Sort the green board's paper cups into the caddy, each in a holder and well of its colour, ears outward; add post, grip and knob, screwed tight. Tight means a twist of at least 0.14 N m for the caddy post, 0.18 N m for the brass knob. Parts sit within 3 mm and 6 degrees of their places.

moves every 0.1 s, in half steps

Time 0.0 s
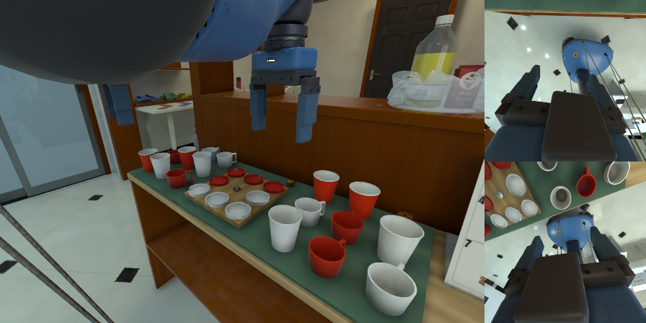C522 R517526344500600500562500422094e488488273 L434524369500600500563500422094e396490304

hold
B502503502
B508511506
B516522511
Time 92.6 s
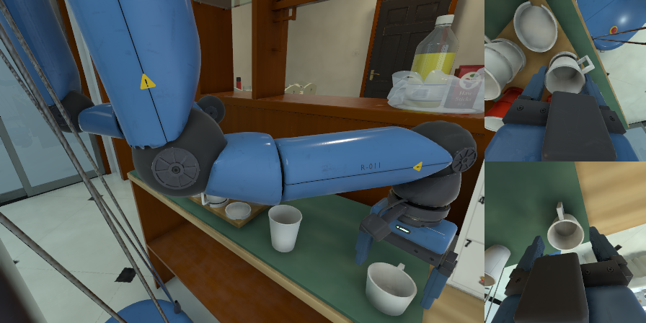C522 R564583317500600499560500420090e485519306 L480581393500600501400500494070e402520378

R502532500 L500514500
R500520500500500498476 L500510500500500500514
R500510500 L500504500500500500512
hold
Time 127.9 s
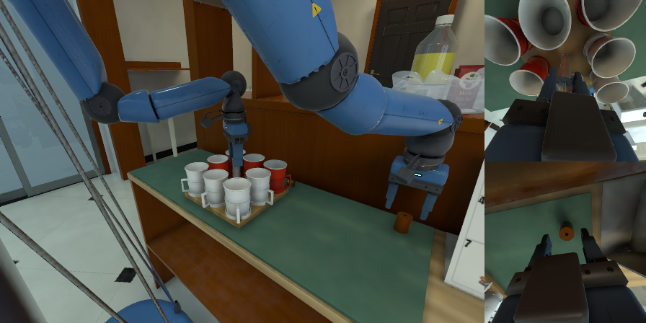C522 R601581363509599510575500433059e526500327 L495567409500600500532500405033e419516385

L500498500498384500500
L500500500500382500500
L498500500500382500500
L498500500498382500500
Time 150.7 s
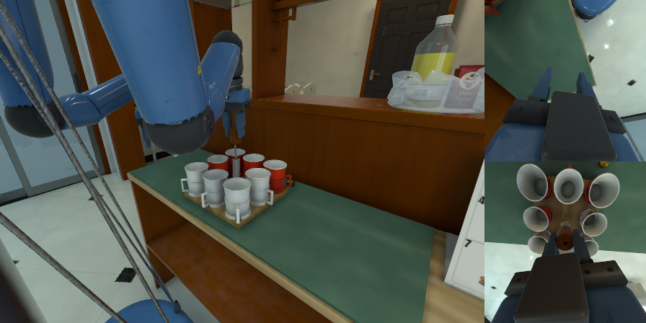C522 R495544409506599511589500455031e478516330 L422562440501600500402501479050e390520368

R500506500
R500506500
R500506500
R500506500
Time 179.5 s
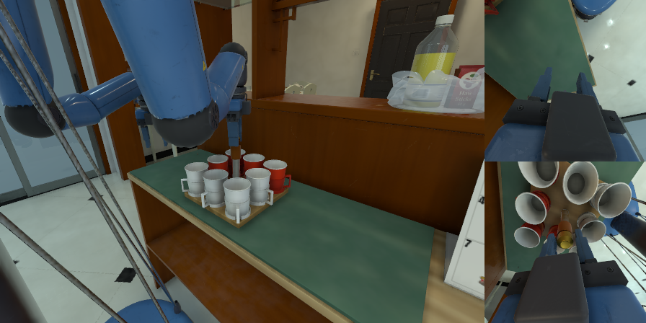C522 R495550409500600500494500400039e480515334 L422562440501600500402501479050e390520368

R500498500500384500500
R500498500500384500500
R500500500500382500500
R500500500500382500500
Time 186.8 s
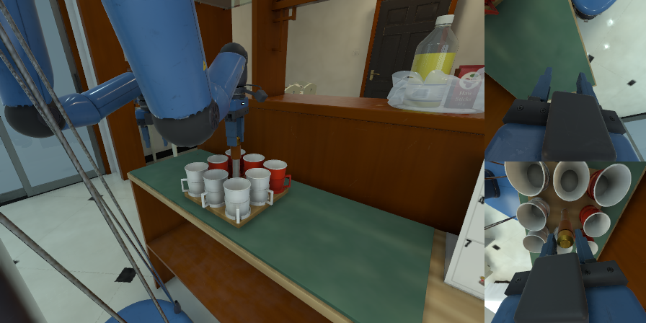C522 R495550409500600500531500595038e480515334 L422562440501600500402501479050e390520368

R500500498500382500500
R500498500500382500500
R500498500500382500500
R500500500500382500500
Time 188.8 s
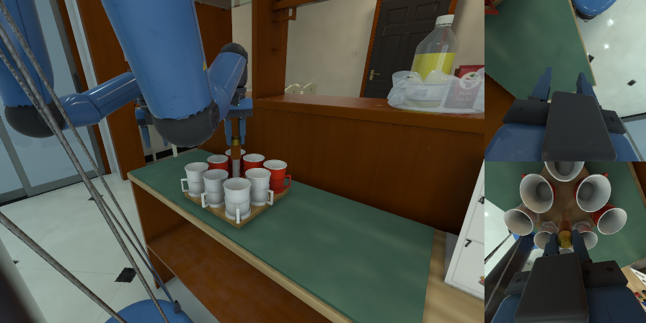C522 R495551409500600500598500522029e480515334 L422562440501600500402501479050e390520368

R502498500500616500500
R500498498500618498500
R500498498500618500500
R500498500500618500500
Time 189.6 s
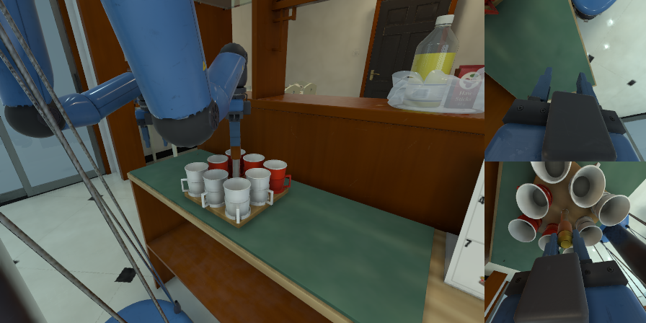C522 R495551409500600500490500400029e480515334 L422562440501600500402501478050e390520368

R500498500500618500500
R502498498500616500500
R500498498500616500500
R500498498500618500500
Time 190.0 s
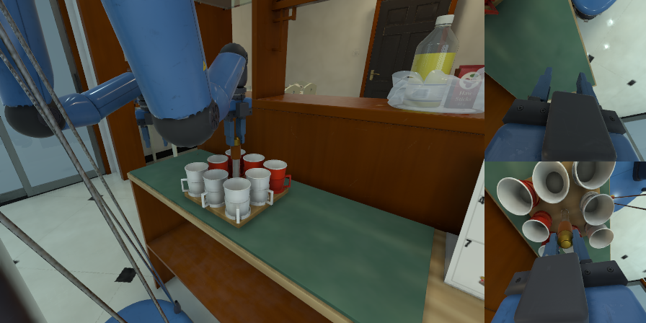C522 R495551409500600500423500436029e480515334 L422562440501600500402501478050e390520368

R502498498500610500509
R502498498500572500500
R500498498500530500500
hold
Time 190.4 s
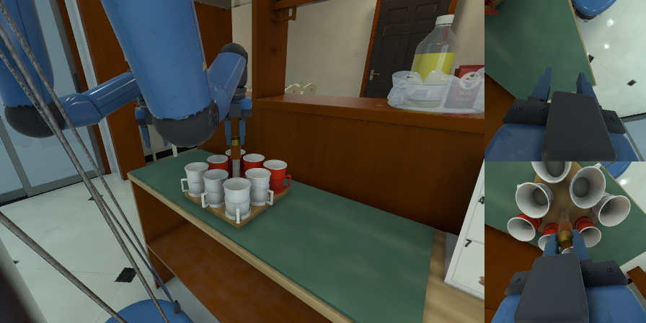C522 R495551409500600500400500497036e480515334 L422562440501600500402501478050e390520368

R500498500
hold
hold
hold
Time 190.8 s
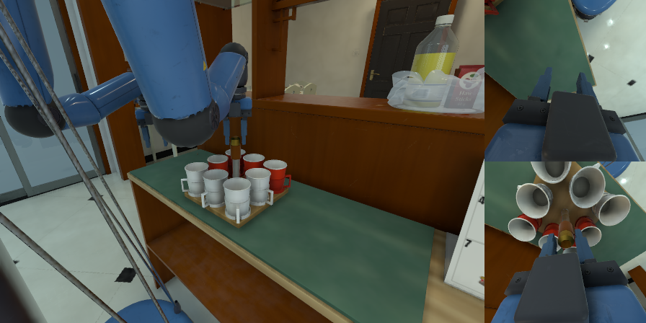C522 R495550409500600500400500497038e480515334 L422562440501600500402501479050e390520368

hold
hold
R500500498500454498500
R500500498500408498500
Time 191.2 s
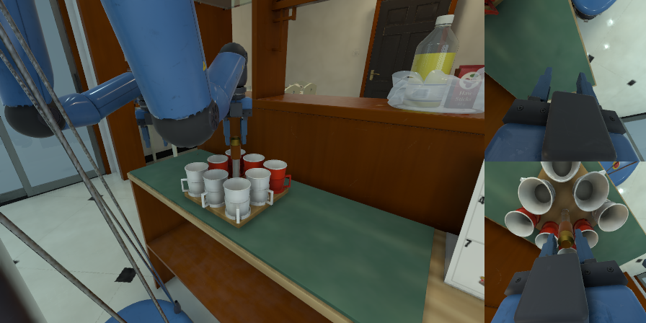C522 R495550409500600500401500483038e480515334 L422562440501600500402501479050e390520368

R500500500500394500500
R500500500500392500500
R500500500500390500500
R500500500498390500500
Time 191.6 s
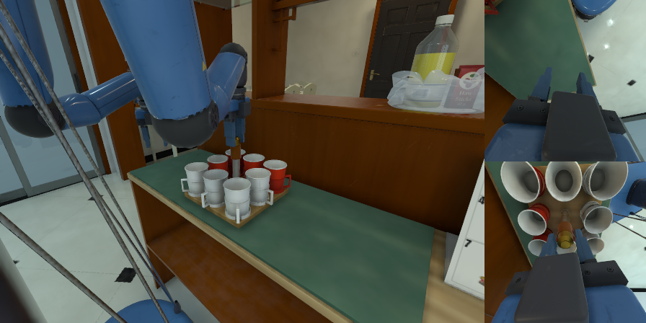C522 R495551409500600500454500411038e480515334 L422562440501600500402501478050e390520368

R500498500498392500500
R500498500500392500500
R500500500500390500500
R500500500500390500500
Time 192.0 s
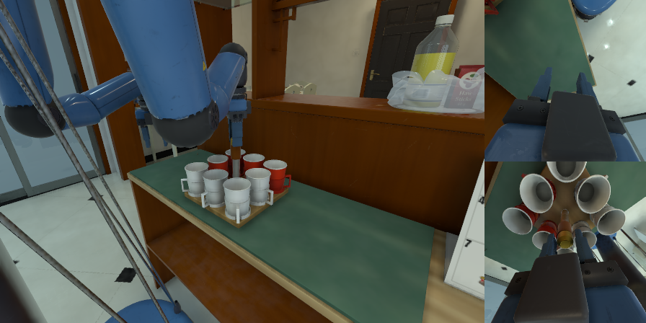C522 R495551409500600500535500406038e480515334 L422562440501600500402501479050e390520368

R500500500500392500500
R500500500500392500500
R500500498498392500500
R500498498498392500500
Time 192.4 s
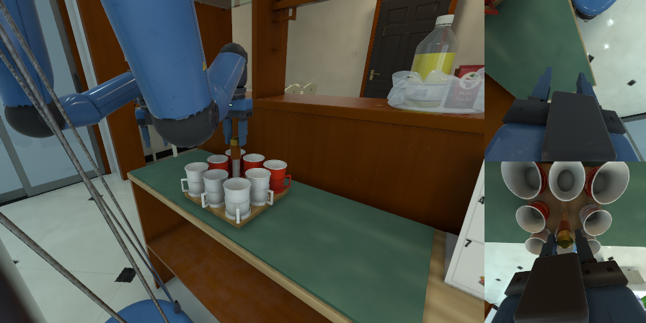C522 R495551409500600500592500462038e480515334 L422562440501600500402501478050e390520368

R500498500500390500500
R500500500500390500500
R500500500500392500500
R500500500500392500500
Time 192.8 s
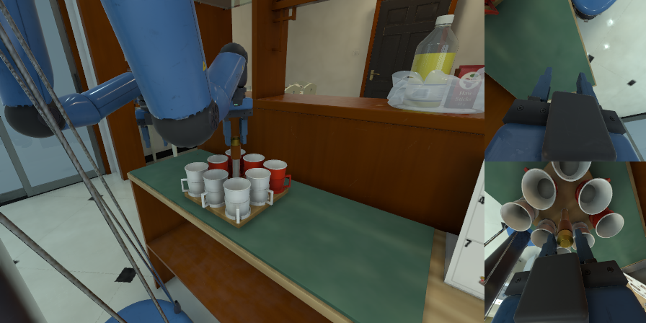C522 R495550409500600500591500542038e480515334 L422562440501600500402501479050e390520368

R500498500500390500500
R500498500500390500500
R500500500500392500500
R500500500500400500479
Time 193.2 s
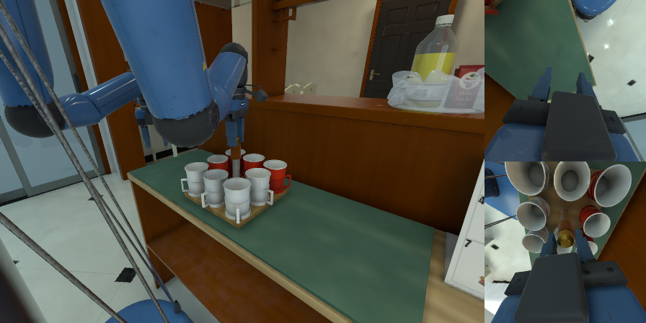C522 R496550409500600500531500595038e480515334 L422562440501600500402501479050e390520368

R500500500500434500500
R500500500500480500500
R500500500500538498500
R498498500500586498500
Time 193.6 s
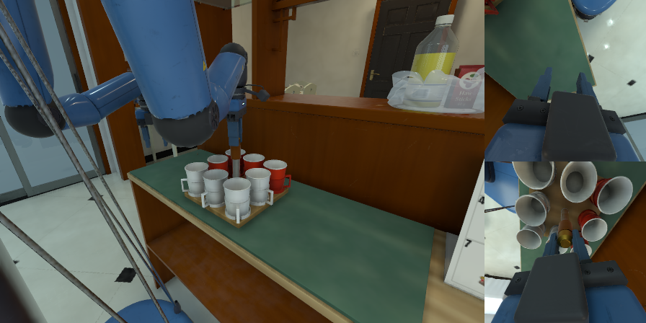C522 R496551409501600500533500594029e480515334 L422562440501600500402501478050e390520368

R498498500500608500500
R500498500502610500500
R500498500502610500500
R500498500500610500500
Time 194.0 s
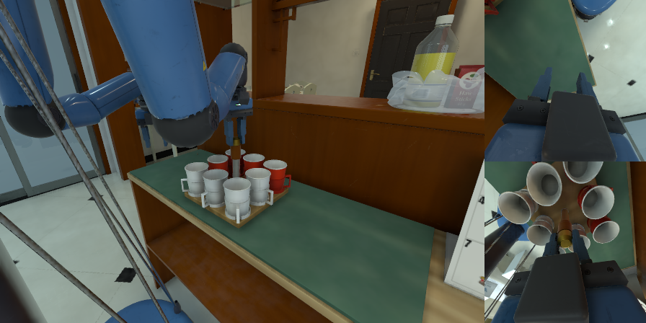C522 R495551409500600500592500539029e480515334 L422562440501600500402501479050e390520368

R500498500500610500500
R500498500502610500500
R500498500500610500500
R500498500500610500500
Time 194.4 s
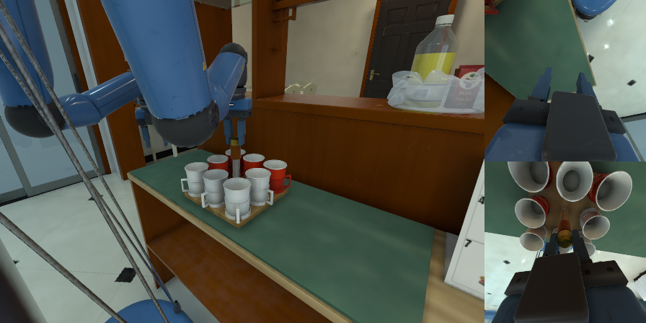C522 R495551409500600500591500458029e480515334 L422562440501600500402501478050e390520368

R502498500500600500500
R502498500500588498500
R502498500500584498500
R502498500500584500500
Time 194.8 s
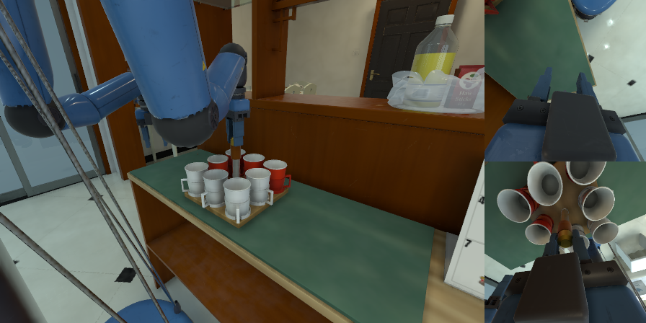C522 R495551409500600500544500410029e480515334 L422562440501600500402501478050e390520368

R502498500500584500500
R500498498500584500500
R500498498500584498500
R500500498500584498500
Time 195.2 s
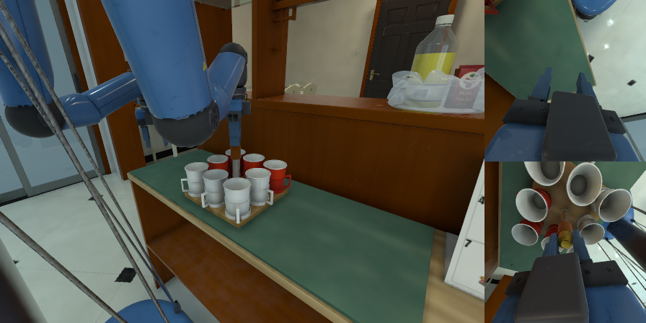C522 R495550409500600500492500400030e480515334 L422562440501600500402501478050e390520368

R500500498500586500500
R500500498500586500500
R500500500500586500500
R500500500502584500500
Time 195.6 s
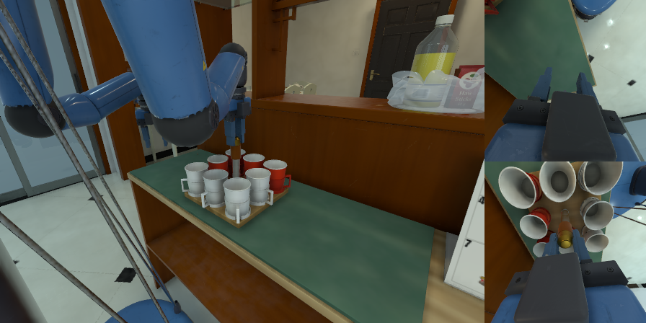C522 R495550409500600500428500430030e480515334 L422562440501600500402501479050e390520368

R500500500502584500500
R500500500500578500500
R500498500500550500500
hold
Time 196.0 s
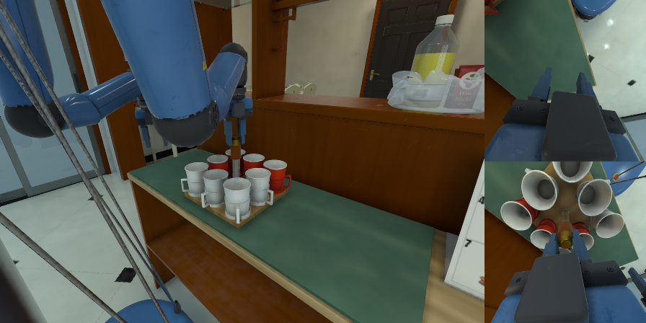C522 R495550409500600500406500467029e480515334 L422562440501600500402501479050e390520368

R500498500500506500500
hold
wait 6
R500498500500502500519
hold
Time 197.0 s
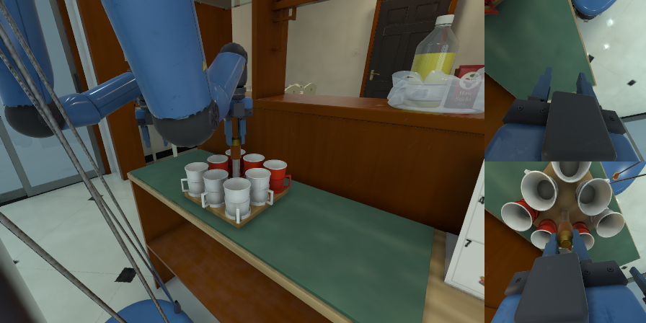C522 R495550409500600500405500468029e480515334 L422562440501600500402501479050e390520368

hold
R500498498
hold
hold
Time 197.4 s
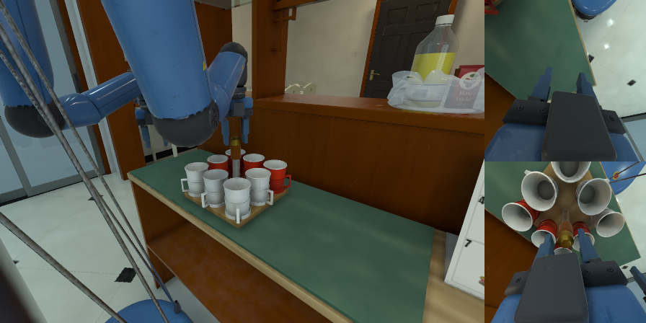C522 R495550409500600500405500469048e480515334 L422562440501600500402501479050e390520368

R500494500504500498500
R500484502510500499500
R500474502512500499500
R500466502510500497500
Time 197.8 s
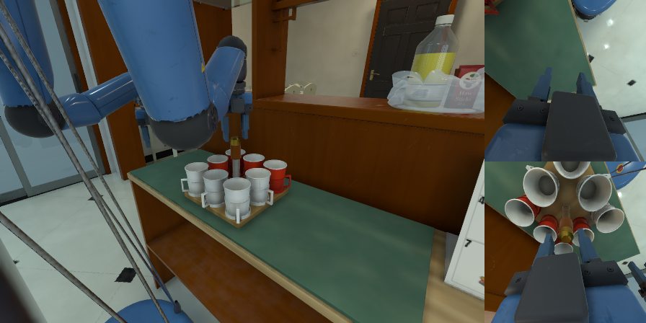C522 R496546409502600507405503469048e479515332 L422562440501600500402501479050e390520368

R504468494508500496500
R511478483508500498500
R522490463508500498500
R536496440508500496500
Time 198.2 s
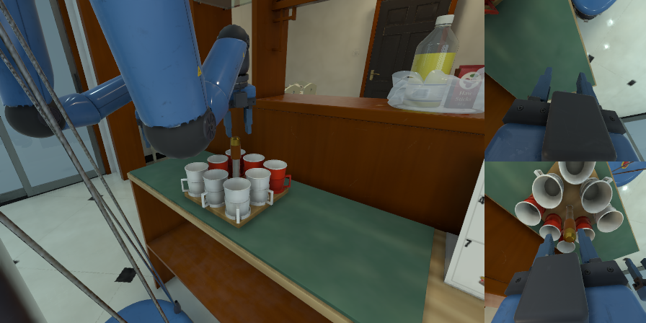C522 R498542405503599512405507469048e479517327 L422562440501600500402501478050e390520368

R547498419506500494500
R556500403506500492500
R560500395504500492500
R563500392500500492500
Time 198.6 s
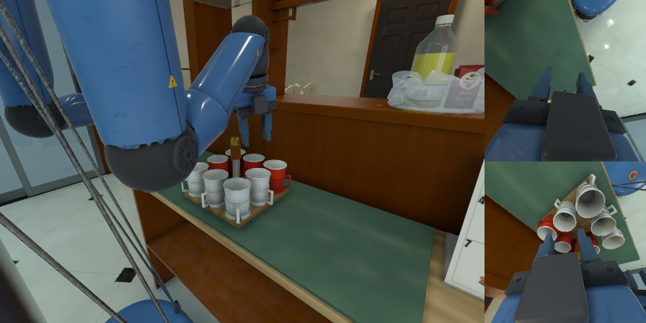C522 R511542382508598518406513470048e476520309 L422562440501600500402501479050e390520368

R563500392498502492500
R561502391497502490500
R561502391495500490500
R561500391493500492500
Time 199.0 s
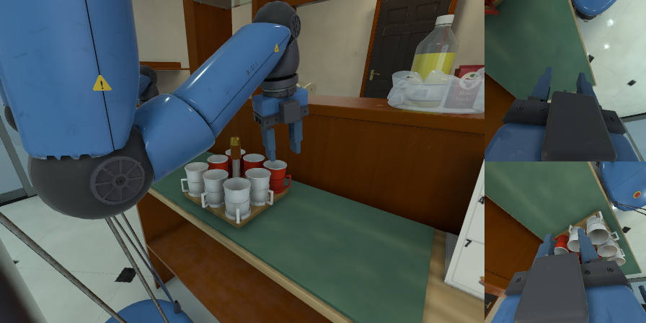C522 R525542358514598516407519470048e468520297 L422562440501600500402501478050e390520368

R556502401492502496500
R547508415490502497500
R536526436488502503500
R521546459487500509500
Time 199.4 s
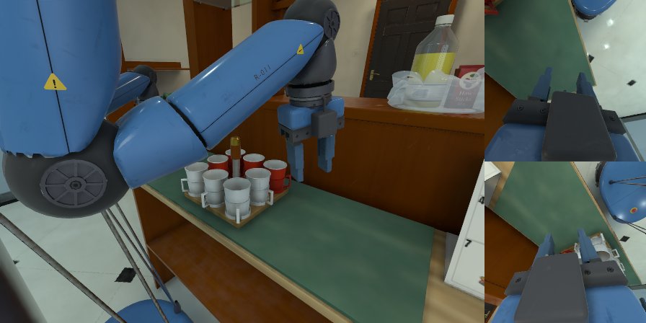C522 R534546341513599509406516470048e463519297 L422562440501600500402501478050e390520368

R509562479487500513500
R501570490489500515500
R498562496491500513500
R496542498491500511500
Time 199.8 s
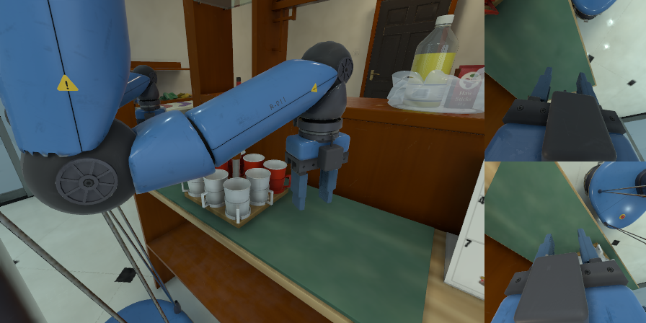C522 R534559339502600502405503469048e465520299 L422562440501600500402501479050e390520368

R498522500496500508500
hold
hold
hold
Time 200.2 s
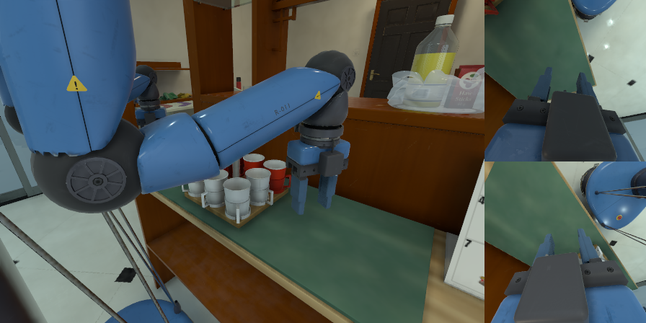C522 R534561339500600501405500469048e466520300 L422562440501600500402501479050e390520368

hold
hold
hold
hold
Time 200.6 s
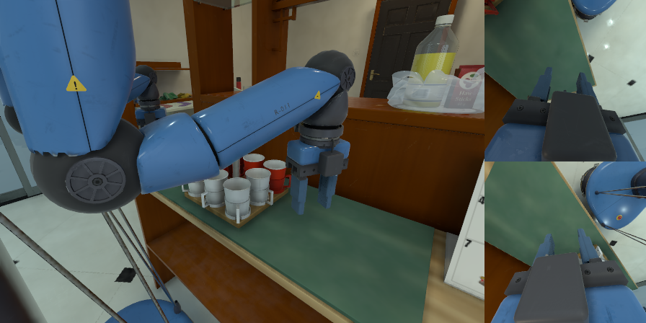C522 R534561339500600501405500469048e466520300 L422562440501600500402501479050e390520368

hold
hold
hold
hold
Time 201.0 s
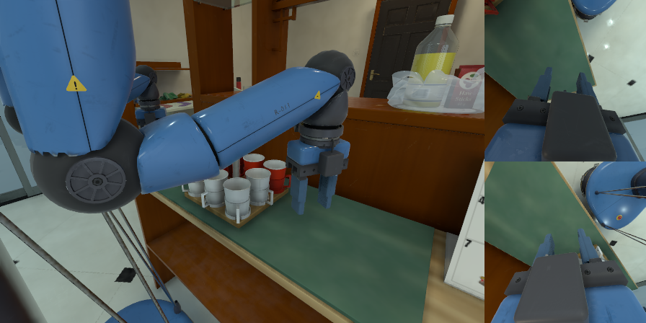C522 R534561339500600501405500469048e466520300 L422562440501600500402501479050e390520368

done
